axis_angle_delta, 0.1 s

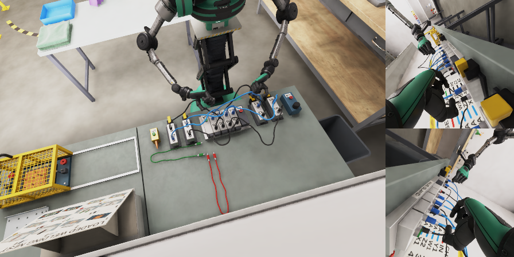R 492 -196 118, 96 23 -17, -23 97 7, 10, tips 17 29 106, 18 65 107, 6 43 74, -10 40 66, -21 39 59. L 498 103 96, 97 -13 -21, 14 99 1, 16, tips 18 -25 107, 17 -68 107, 7 -43 70, -10 -41 61, -22 -41 54. Base. Camera 1037 -351 992, -46 3 -89, 25 96 -9

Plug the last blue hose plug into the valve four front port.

right position: 0.0 0.0 0.0; gripper: 1.0; thumb: 0.0 0.0 0.0; index: 0.0 0.0 0.0; middle: 0.0 0.0 0.0; ring: 0.0 0.0 0.0; little: 0.0 0.0 -0.1
left position: -0.7 2.1 0.1; rotation: 0.04 0.63 -0.78 2.3; gripper: 1.6; thumb: -0.1 0.0 -0.1; index: 0.0 0.0 0.0; middle: 0.0 0.0 0.4; ring: 0.0 0.0 0.2; little: 0.1 0.2 0.3
base: 0.0 0.0 0.0
